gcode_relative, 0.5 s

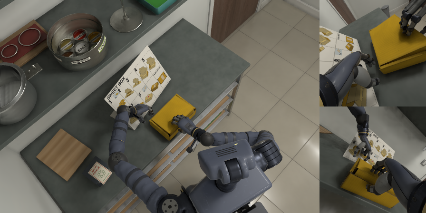R 488 -29 909, 52 21 -82, 80 22 56, 43, tips 14 18 124, 21 75 125, 4 77 125, -13 77 121, -27 79 109. L 634 88 884, -20 -5 -98, -43 90 4, 45, tips 15 -17 125, 24 -77 125, 6 -77 125, -10 -40 66, -21 -39 60. Base. Camera -70 241 2392, 43 -15 -89, -48 -87 -9

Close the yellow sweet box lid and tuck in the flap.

T1 G91 G1 X-1.5 Y-0.9 Z-12.4 A0.0 B0.0 C0.0 S41.8
T2 G91 G1 X0.0 Y0.0 Z0.0 A0.0 B0.0 C0.0 S44.9
